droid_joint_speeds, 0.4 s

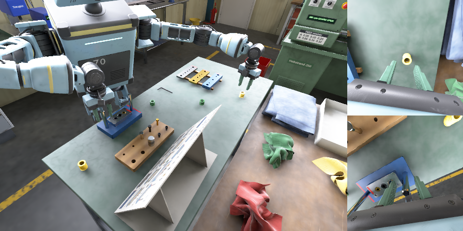R joints 123 36 -109 128 -89 75 86, 358 -127 99, 0 0 -100, 8 -100 0, 46. L joints 98 62 -77 44 84 -88 -104, 507 660 78, 0 0 -100, 100 8 0, 46. Torso joints 456. Base. Camera 1017 -244 660, -59 45 -67, 57 82 4

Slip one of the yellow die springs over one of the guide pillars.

[0.02, 0.00, 0.02, 0.00, 0.03, 0.02, -0.01, 0.58, 0.00, 0.00, 0.00, 0.00, 0.00, 0.00, 0.00, 0.59, 0.000, 0.000, 0.000, 0.000]
